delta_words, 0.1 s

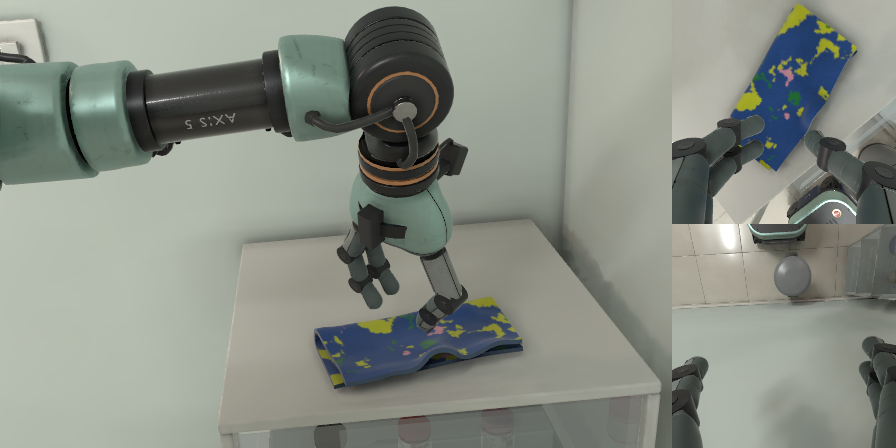R 258 -9 6, 0 100 0, -6 0 100, 126, tips 0 -75 146, 12 74 147, -12 74 147. L 37 322 594, 2 94 35, 71 24 -67, 34, tips 0 26 146, 12 -25 147, -12 -25 147. Camera 1277, -3 38 93, 100 7 0

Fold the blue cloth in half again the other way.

R right 0 tipaway 0 L left 10 away 5 tipnear 1 ccw 9 close 1t500500500i500500500m500500500
